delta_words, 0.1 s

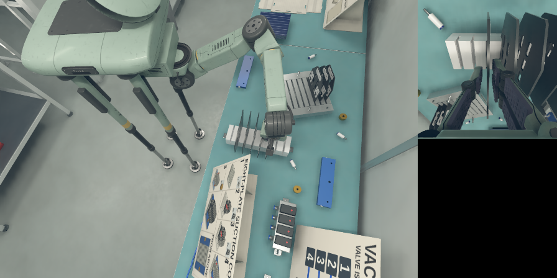R 137 815 343, 7 97 25, -96 0 28, 16. Base. Camera 947, -12 91 39, 99 13 0

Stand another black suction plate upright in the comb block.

R down 3 tipaway 0 B500500500
